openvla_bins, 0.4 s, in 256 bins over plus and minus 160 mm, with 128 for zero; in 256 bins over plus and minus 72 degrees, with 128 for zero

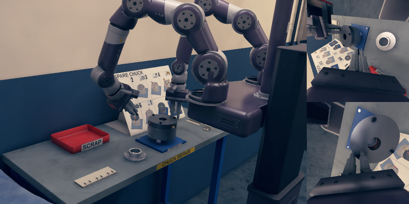R 97 61 1455, -7 95 30, -98 -12 15, 17. L -80 35 1274, 42 54 73, -52 80 -30, 4. Base. Camera 616, 7 -95 -30

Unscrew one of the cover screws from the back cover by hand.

128 128 128 122 209 154 45 128 128 128 128 128 128 0 128 128 128
